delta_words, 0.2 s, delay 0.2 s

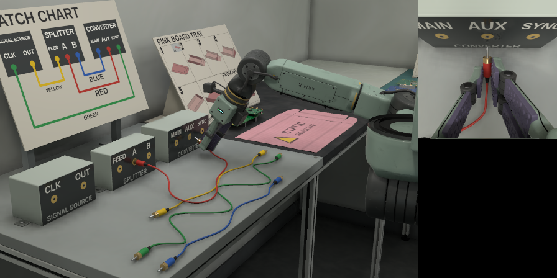R -4 450 1369, -45 85 28, 53 1 85, 11. Camera 489, 0 31 95, 100 0 0

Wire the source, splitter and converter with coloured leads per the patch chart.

R left 2 up 5 away 1 tipnear 5 tipright 8 close 11
